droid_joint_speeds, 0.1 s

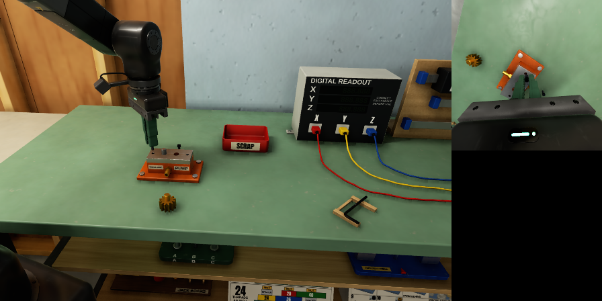R joints 1 24 100 0 56 -147, 457 -73 87, 0 -1 -100, 55 83 0, 9. Torso joints 439. Camera -69 -455 415, 82 30 -49, 35 -94 2

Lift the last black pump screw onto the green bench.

[-0.01, 0.11, -0.18, 0.10, 0.05, 0.41, 0.94, 0.000]
